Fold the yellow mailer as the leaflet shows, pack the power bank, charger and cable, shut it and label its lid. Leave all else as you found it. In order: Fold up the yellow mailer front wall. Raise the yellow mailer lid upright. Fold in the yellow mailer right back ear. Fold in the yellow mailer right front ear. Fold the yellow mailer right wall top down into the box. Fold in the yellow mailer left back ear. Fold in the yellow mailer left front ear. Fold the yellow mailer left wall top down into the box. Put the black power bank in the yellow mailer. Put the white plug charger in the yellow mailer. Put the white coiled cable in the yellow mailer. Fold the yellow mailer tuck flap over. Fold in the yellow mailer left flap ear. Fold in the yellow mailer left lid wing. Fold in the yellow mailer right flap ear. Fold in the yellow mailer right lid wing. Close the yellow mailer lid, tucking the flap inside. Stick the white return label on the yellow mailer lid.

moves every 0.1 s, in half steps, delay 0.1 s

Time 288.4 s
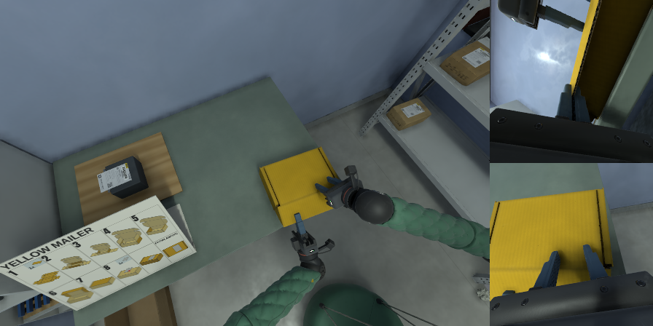C567 R563691313467576556586500550040e697692258 L539699286470450581482586547010e476648184

L517514477487500494500e499502493
L518512479483500495500
L515508480479500493500
L514504482477500492500
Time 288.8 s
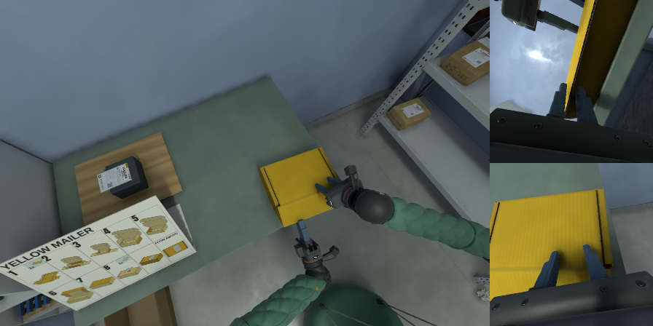C567 R563691313467576556586500550040e697692258 L542702281469460586485591538017e475649182

L518498484475500491503
L519494486475500491500e486484492
L515494487477500492500
L510496491485502494496
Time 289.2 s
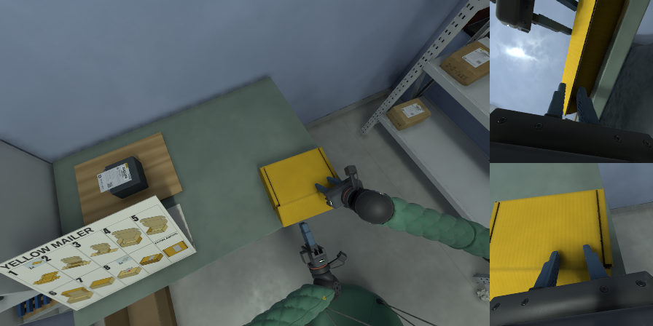C567 R563691313467576556586500550040e697692258 L545702278466478591492597521020e472646178

hold
hold
L502496501
hold
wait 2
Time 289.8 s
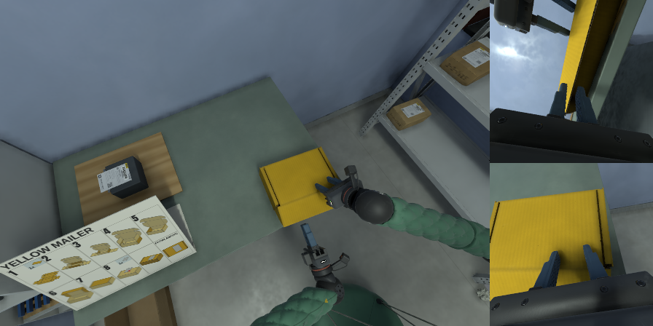C567 R563691313467576556586500550040e697692258 L546702277467482593494598516016e471645177

L505490498492498499492
L508482497485498495484
L507474499479500493500
L505472504477502492500e480468500
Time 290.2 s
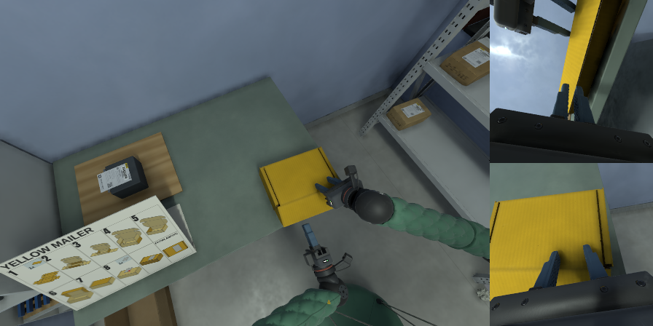C567 R563691313467576556586500550040e697692258 L547700277465490593496600509000e470644176

L504476517477500492500
L503482529481500494500
L501492538483500493500
L500500539487500494500e501486527
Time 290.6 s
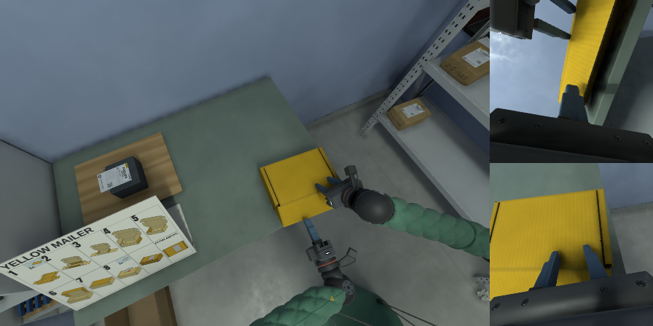C567 R563691313467576556586500550040e697692258 L547696282466507594502600493000e467638177

L500510530491500496500
L498518519494500499500
L496518514
L497516516
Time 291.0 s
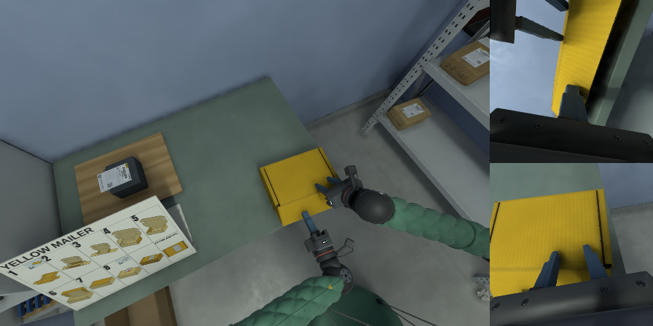C567 R563691313467576556586500550040e697692258 L546699288466513593504599487000e467637180

L497514518
L495514522504500502500
L494512524506500502500
L495510522507500503500e510506517
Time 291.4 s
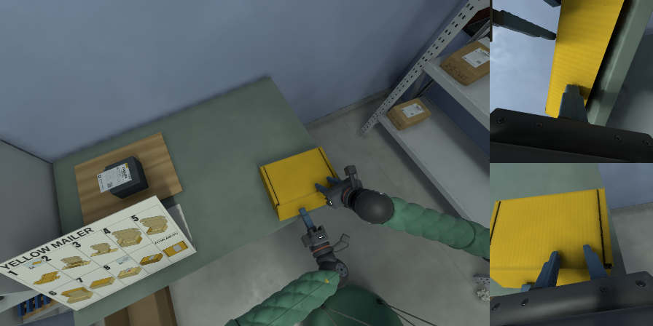C567 R563691313467575557586500550040e697692258 L545702292466511593503599489000e469638182

L496506520510500502500
L496504520510502502500
R503504497 L497502516506502502500
L498500514504500502500
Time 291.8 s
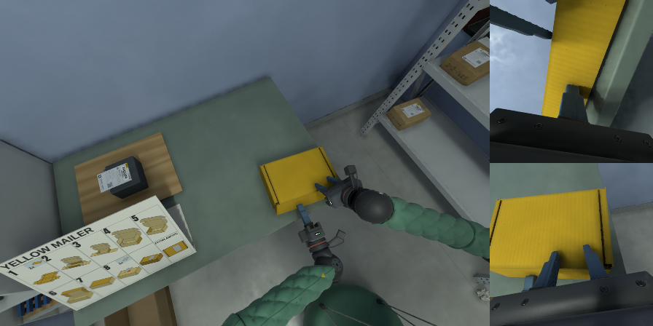C567 R563691314467575557586500550040e697692258 L543704296466505594501600495000e471640184

hold
L501498507502500501500
hold
L500498504
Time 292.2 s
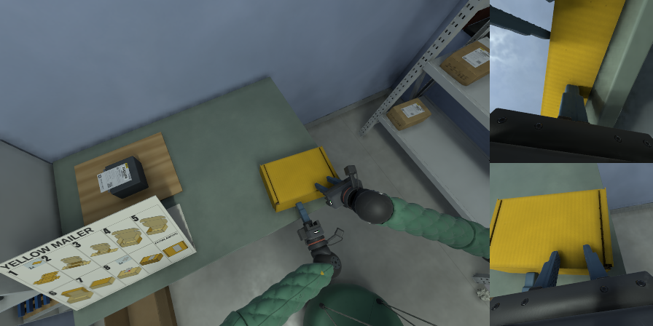C567 R563691314467575557586500550040e697692258 L543704297466503594501600497000e471641185

hold
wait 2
L505498498500502500500
L513500495500504500500
R503506497 L527502499
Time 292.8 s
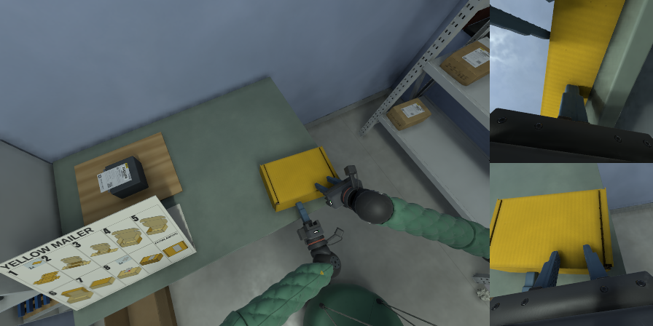C567 R563691314467575557586500550040e697692258 L543704297466503594501600497000e471641185

L540502502e521514527
L551504509
R505508498 L555506515
L546504515
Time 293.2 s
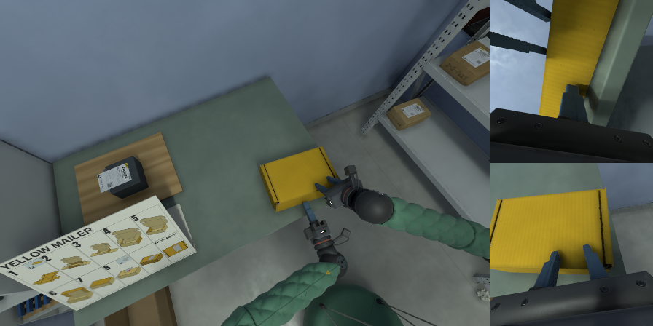C567 R563691314466575557586500550040e697692258 L550706298468503595501600497000e475643189

L533498514e522510529
L520496513502500501500
L508496512504500502500
L502498512504500502500
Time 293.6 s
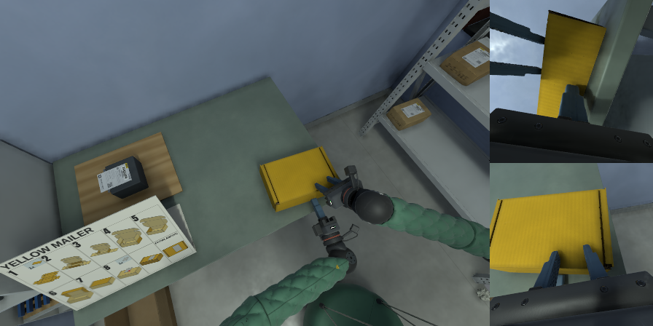C567 R563691314466575557586501550040e697692258 L557706301467503594501600497000e480647194

L500496511504500502500
L500496511
L500496511
L500496511
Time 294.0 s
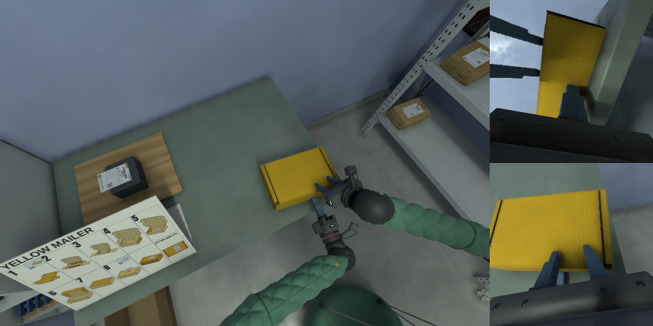C567 R563691314466575557586500550040e697692258 L557706303467500594500600500000e480647195

hold
hold
hold
R503506497 L503496499
R503504497 L507494490502500501514
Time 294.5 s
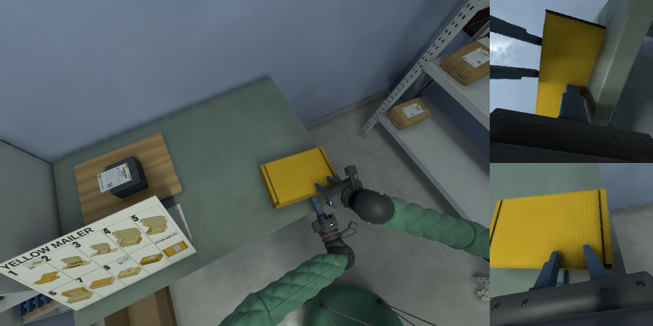C567 R563691314466575557586500550040e697692258 L557707304467500594500600500000e481647195

R503498497 L509492480500500500510
R506490496 L508490471496500498520
R511476494 L508482466494500499500e486488492
R517464492 L507476468492500499514
